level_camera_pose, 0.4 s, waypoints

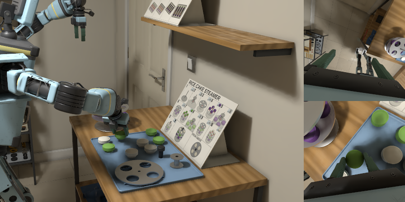R -130 674 1544, 16 87 48, 95 0 -32, 54. L -409 321 2088, 0 100 0, 48 0 -88, 110. Base. Camera 725, 1 32 95, 100 -2 0
R467668636516587548595500468054 L398580772500600500548500412110 B500500500

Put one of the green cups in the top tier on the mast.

R467660636515587547595501468050
